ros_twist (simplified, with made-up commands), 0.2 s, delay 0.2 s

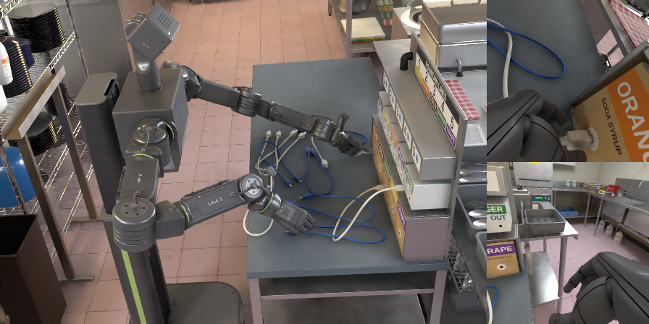R 469 -335 211, 37 44 -82, 77 -64 0, 18, tips 12 18 105, 13 60 105, 6 37 62, -8 34 55, -18 33 50. L 719 239 49, 85 -29 -45, -1 -85 53, 16, tips 13 -19 104, 13 -60 105, 5 -37 62, -8 -34 56, -18 -33 51. Base. Camera 411 -1484 1178, -6 83 -55, 100 2 -9

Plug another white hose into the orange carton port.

right_twist: {linear: {x: 0.000, y: 0.000, z: 0.000}, angular: {x: 0.00, y: 0.00, z: 0.00}}
right_gripper: {position: 0.017}
right_thumb: {thumb_x: 0.000, thumb_y: 0.000, thumb_z: 0.000}
right_index: {index_x: 0.000, index_y: 0.000, index_z: 0.000}
right_middle: {middle_x: 0.000, middle_y: 0.000, middle_z: 0.000}
right_ring: {ring_x: 0.000, ring_y: 0.000, ring_z: 0.000}
right_little: {little_x: 0.000, little_y: 0.000, little_z: 0.000}
left_twist: {linear: {x: 0.000, y: 0.000, z: 0.000}, angular: {x: 0.00, y: 0.00, z: 0.00}}
left_gripper: {position: 0.006}
left_thumb: {thumb_x: 0.000, thumb_y: -0.014, thumb_z: 0.000}
left_index: {index_x: 0.000, index_y: 0.016, index_z: 0.000}
left_middle: {middle_x: 0.000, middle_y: 0.000, middle_z: 0.000}
left_ring: {ring_x: 0.000, ring_y: 0.000, ring_z: 0.000}
left_little: {little_x: 0.000, little_y: 0.000, little_z: 0.000}
cmd_vel: {linear: {x: 0.000, y: 0.000}, angular: {z: 0.00}}
